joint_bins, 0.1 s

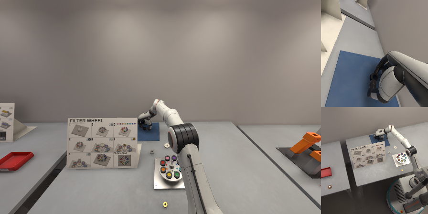R joints -12 47 58 16 62 -78, 787 274 11, 0 -1 -100, 52 86 0, 12, tips 25 42 155, 25 89 157, 9 61 96, -14 57 85, -30 57 77. Torso joints 384. Base. Camera 34 155 629, 88 -2 -47, -3 -100 0

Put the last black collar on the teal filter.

128 128 127 127 129 128 0 128 129 127 128 128 128 128 128 127 128 128 128 128 128 127 128 128 128 128
